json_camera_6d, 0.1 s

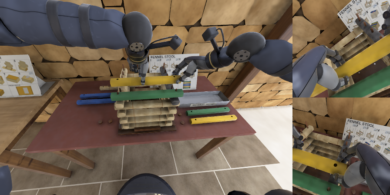R 139 -88 440, -52 63 57, -8 -71 70, 28, tips 16 25 124, 24 69 125, 7 68 126, -10 40 58, -21 40 53. L -16 -81 430, 0 70 71, 8 71 -70, 29, tips 15 -25 124, 23 -68 125, 6 -69 125, -10 -41 58, -21 -40 53. Base. Head -1 45. Camera 568, 0 -71 -71
{"right": {"position": [0.139, -0.088, 0.440], "rotation": [-0.848, -0.322, -0.421, -0.080, -0.707, 0.703], "gripper": 0.028, "thumb": [0.016, 0.025, 0.124], "index": [0.024, 0.069, 0.125], "middle": [0.007, 0.068, 0.126], "ring": [-0.010, 0.040, 0.058], "little": [-0.021, 0.040, 0.053]}, "left": {"position": [-0.016, -0.081, 0.430], "rotation": [0.997, -0.057, 0.056, 0.080, 0.707, -0.703], "gripper": 0.029, "thumb": [0.015, -0.025, 0.124], "index": [0.023, -0.068, 0.125], "middle": [0.006, -0.069, 0.125], "ring": [-0.010, -0.041, 0.058], "little": [-0.021, -0.040, 0.053]}, "base": [0.000, 0.000, 0.000], "head": [-0.016, 0.787]}

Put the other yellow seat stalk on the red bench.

{"right": {"position": [0.140, -0.104, 0.425], "rotation": [-0.848, -0.322, -0.420, -0.080, -0.707, 0.703], "gripper": 0.014, "thumb": [0.018, 0.047, 0.117], "index": [0.022, 0.057, 0.122], "middle": [0.006, 0.056, 0.121], "ring": [-0.011, 0.041, 0.056], "little": [-0.021, 0.041, 0.052]}, "left": {"position": [-0.016, -0.097, 0.414], "rotation": [0.997, -0.057, 0.058, 0.081, 0.707, -0.703], "gripper": 0.014, "thumb": [0.017, -0.048, 0.117], "index": [0.022, -0.056, 0.122], "middle": [0.005, -0.058, 0.121], "ring": [-0.010, -0.042, 0.056], "little": [-0.021, -0.041, 0.051]}, "base": [0.000, 0.000, 0.000], "head": [-0.016, 0.786]}
